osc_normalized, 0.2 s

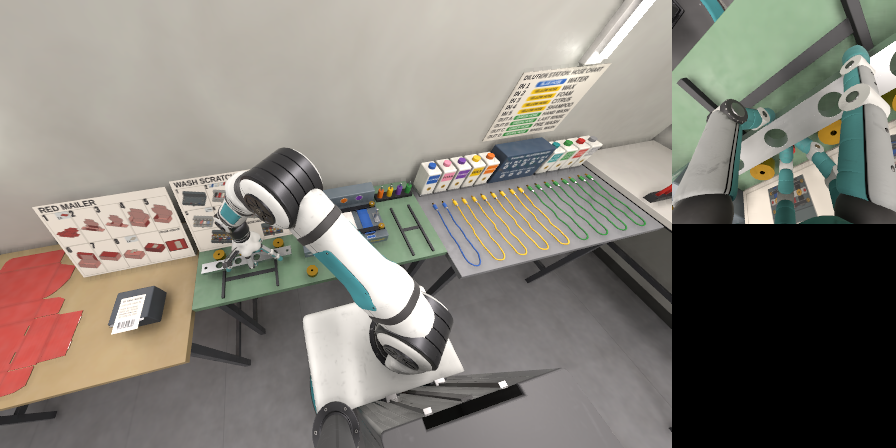R 487 377 44, 0 -1 -100, 100 -2 0, 33, tips 0 -31 146, 97 -33 141, 10 19 145, -9 19 145, -96 -33 142. Base. Head -14 54. Camera 13 172 837, 56 -15 -81, -25 -97 0

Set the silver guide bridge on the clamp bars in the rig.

[0.000, -0.001, 0.022, 0.000, 0.000, 0.000, 0.78, 0.000, 0.000, 0.000, 0.000, 0.000, 0.000, 0.007, 0.000, 0.000, -0.007, 0.000, 0.000, 0.000, 0.000, 0.000, 0.000, 0.000, 0.000, 0.000, 0.000]
